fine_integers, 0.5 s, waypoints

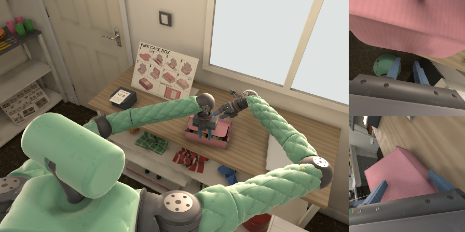R 812 -392 101, 0 72 -69, 58 -56 -59, 110. L 650 -333 125, -6 -7 -100, -25 -97 9, 35. Base. Camera -230 -281 1136, 70 8 -71, 10 -99 -1
81180,-39214,10112,-22441,-7241,-3064,11000,64951,-33278,12526,30343,-3835,-841,3491,0,0,0

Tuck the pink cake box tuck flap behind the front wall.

81154,-39331,10114,-22463,-7286,-3079,11000,66155,-33603,12085,30366,-3818,-753,3491,6,-3,7
